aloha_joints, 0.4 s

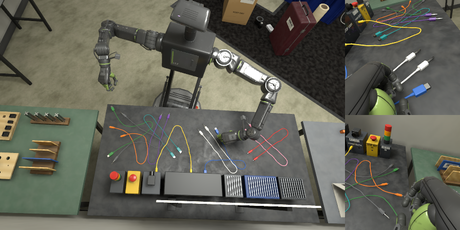R joints -46 74 66 129 91 -69 37, 360 -348 230, 4 38 -93, 100 -7 1, 4, tips 17 33 106, 18 61 108, 6 44 74, -10 40 66, -21 39 59. L joints 65 80 -87 88 133 -62 -59, 372 369 33, -30 -22 -93, -57 82 -1, 5, tips 17 -33 106, 18 -61 108, 6 -44 74, -10 -40 66, -22 -40 59. Torso joints 409. Base. Camera 867 107 1258, -40 -7 -92, -29 96 6
[1.138, 1.392, -1.519, 1.535, 2.321, -1.090, -1.036, 0.05, 0.017, -0.033, 0.106, 0.018, -0.061, 0.108, 0.006, -0.044, 0.074, -0.010, -0.040, 0.066, -0.022, -0.040, 0.059, -0.796, 1.292, 1.157, 2.250, 1.586, -1.209, 0.653, 0.04, 0.017, 0.033, 0.106, 0.018, 0.061, 0.108, 0.006, 0.044, 0.074, -0.010, 0.040, 0.066, -0.021, 0.039, 0.059, 0.409, 0.000, 0.000, 0.000]

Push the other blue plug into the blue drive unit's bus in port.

[1.121, 1.386, -1.520, 1.528, 2.324, -1.076, -1.049, 0.05, 0.018, -0.032, 0.107, 0.018, -0.062, 0.108, 0.006, -0.044, 0.075, -0.010, -0.040, 0.066, -0.021, -0.040, 0.059, -0.796, 1.292, 1.157, 2.250, 1.586, -1.209, 0.653, 0.04, 0.017, 0.033, 0.106, 0.018, 0.061, 0.108, 0.006, 0.044, 0.074, -0.010, 0.040, 0.065, -0.021, 0.039, 0.059, 0.409, 0.000, 0.000, 0.000]
